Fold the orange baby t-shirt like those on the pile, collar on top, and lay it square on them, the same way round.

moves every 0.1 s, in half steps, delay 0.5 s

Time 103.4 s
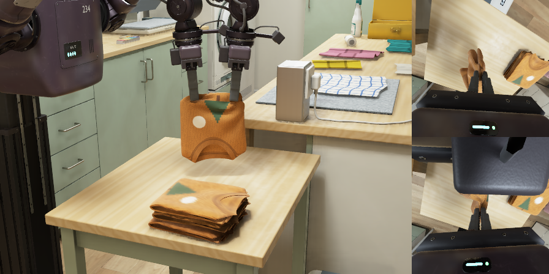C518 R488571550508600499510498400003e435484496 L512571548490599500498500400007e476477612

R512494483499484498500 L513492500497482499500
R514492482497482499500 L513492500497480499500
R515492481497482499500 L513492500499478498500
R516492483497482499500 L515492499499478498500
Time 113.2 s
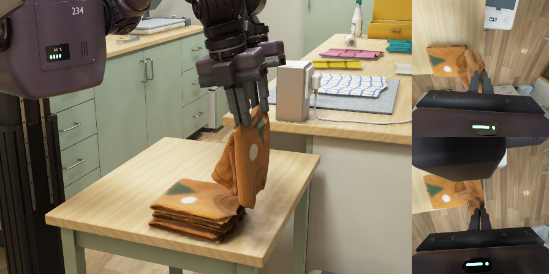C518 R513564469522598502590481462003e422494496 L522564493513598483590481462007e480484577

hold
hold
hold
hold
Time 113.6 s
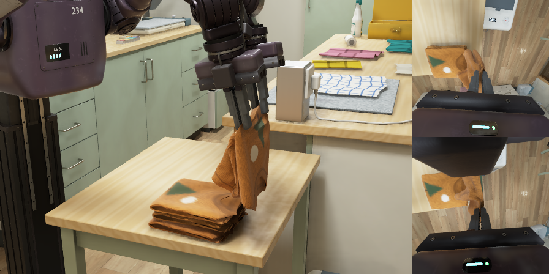C518 R513565469523597502591479463003e422495495 L522565493515597482590479463007e481485578

hold
hold
hold
hold
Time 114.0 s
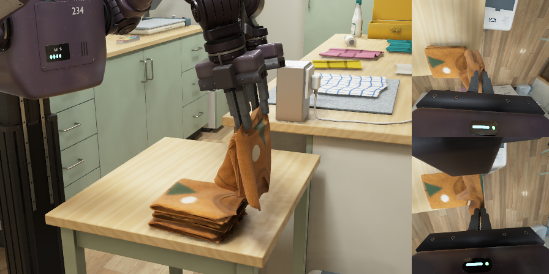C518 R513565469523597502591479463003e422495495 L523565493515597482590479463007e481485578

hold
hold
hold
hold
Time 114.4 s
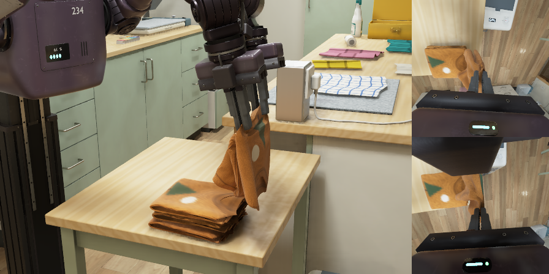C518 R513565469523597502591479463003e422495495 L523565493515597482590479463007e481485578

hold
hold
hold
hold
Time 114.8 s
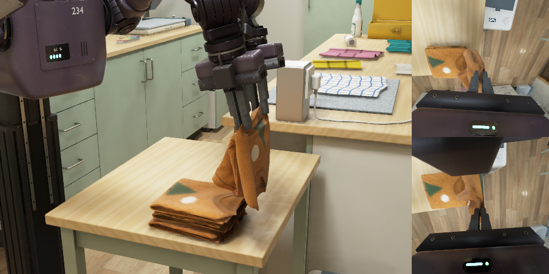C518 R513565469523597502591479463003e422495495 L523565493515597482590479463007e481485578

hold
hold
R503504497499500496500 L506500497500498494500
R512508492497500491500 L514502492499498490500
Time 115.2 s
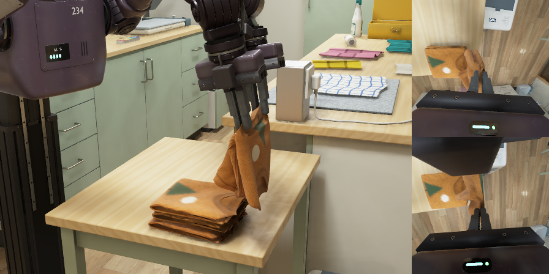C518 R513565469523597502591479463003e422495495 L523565493515597482590479463007e481485578

R513510491496500490500 L516506491497500491500e503522486
R513508491496500490500 L516508493496500490500e510524490
R510508493496502490500 L513510496496500490500e509522492
R509510497496502490500 L510510496497502491500e506518492
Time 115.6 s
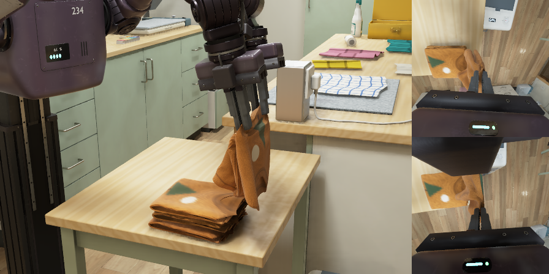C518 R513565469523597502590479463003e422495495 L523565493515597482590479463007e481485577

R506512497495500491500 L509510497497502491500e507518493
R504514496495500491500 L507512496496500490500e510518496
R504516496496502490500 L507516499496500490500e509520497
R504516499496500490500 L506518500496500490500e510520499
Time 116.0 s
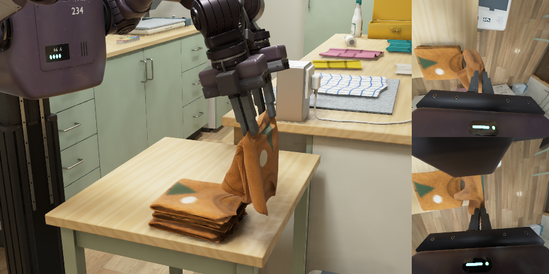C518 R517567467530595500589472464003e420497492 L527567491522595480589472464007e483488576

R501518499496500493500 L503518500496500493500e510520499
R503514500497500491500 L503514500496498493500e509518497
R499512501497500491500 L501512501496498493500e509518497
R494510503497500494500 L496510504497500494500e508516500
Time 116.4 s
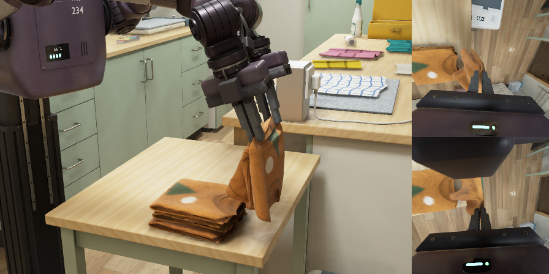C518 R519570466536593496586465464003e418498488 L529570489529593477586465464007e485491577

R487508504497500494500 L488508508499500496500e508512503
R481506509 L484504509499500496500e510508505
R474504510499500496500 L476504512499500496500e508504506
R470504512497502497500 L470506515499500496500
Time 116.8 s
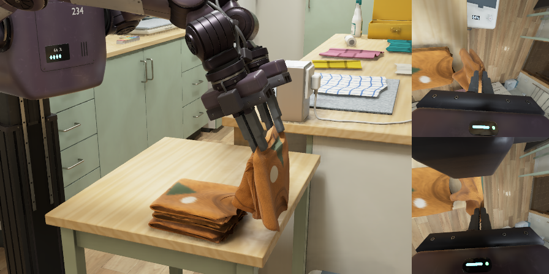C518 R520574465542591494584459465003e415499484 L530574489534591475584459465007e487493578

R467504514497500497500 L468504513499500496500
R467504514499500496500 L468504513499500496500
R468508513499500496500 L468506513499500496500
R470508512499500496500 L470508515499500496500
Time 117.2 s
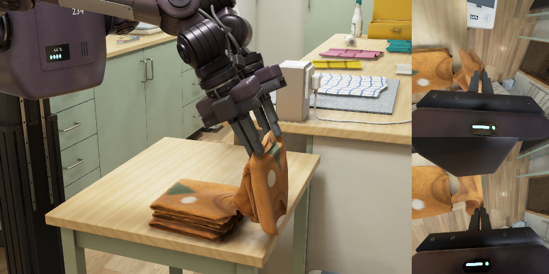C518 R518576466545589493583455466003e410498479 L528576490537589474583455466007e490494581

R473508512497500494500 L473508515497500494500
R473508512497500494500 L473508512497500494500
R471510513497500494500 L473510512497500494500
R471510513496500493500 L471512513499500493500
